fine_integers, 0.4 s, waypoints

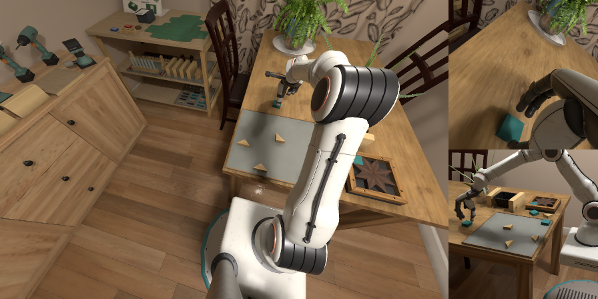R 794 58 54, -1 0 -100, 99 -11 -1, 55, tips 21 29 176, 34 105 178, 9 105 178, -14 57 94, -30 55 84. Base. Camera 8 175 668, 50 14 -85, 27 -96 0
79362,5841,5362,-23434,-20901,98,5457,2108,2895,17608,3360,10462,17801,912,10502,17798,-1393,5737,9351,-3029,5511,8435,0,0,0

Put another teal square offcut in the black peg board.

79755,6034,2330,-23421,-20957,38,5458,2126,2919,17623,3358,10415,17798,908,10505,17739,-1402,5745,9309,-2982,5529,8406,0,0,-1
